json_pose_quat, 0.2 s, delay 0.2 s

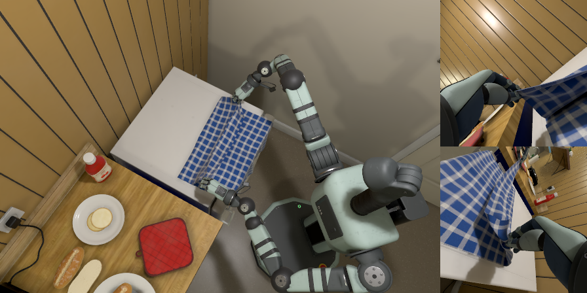R 250 -627 87, 20 -13 -97, 87 47 12, 0, tips 12 39 105, 19 43 106, 2 41 106, -10 38 102. L 504 -291 108, 48 -58 -66, -52 41 -74, 0, tips 12 -40 104, 21 -44 106, 4 -37 104, -10 -36 101. Camera 609 90 1417, -15 -36 -92, -96 28 5
{"right": {"position": [0.250, -0.627, 0.087], "rotation": [0.119, 0.515, 0.849, -0.001], "gripper": 0.000, "thumb": [0.012, 0.039, 0.105], "index": [0.019, 0.043, 0.106], "middle": [0.002, 0.041, 0.106], "ring": [-0.010, 0.038, 0.102]}, "left": {"position": [0.504, -0.291, 0.108], "rotation": [0.111, -0.368, 0.834, -0.397], "gripper": 0.000, "thumb": [0.012, -0.040, 0.104], "index": [0.021, -0.044, 0.106], "middle": [0.004, -0.037, 0.104], "ring": [-0.010, -0.036, 0.101]}}

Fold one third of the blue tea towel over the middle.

{"right": {"position": [0.234, -0.614, 0.061], "rotation": [0.126, 0.497, 0.859, -0.005], "thumb": [0.015, 0.059, 0.096], "index": [0.016, 0.028, 0.099], "middle": [0.004, 0.035, 0.103]}, "left": {"position": [0.483, -0.275, 0.072], "rotation": [0.095, -0.350, 0.841, -0.401], "gripper": 0.001, "thumb": [0.015, -0.058, 0.096], "index": [0.016, -0.028, 0.099], "middle": [0.004, -0.034, 0.102]}}
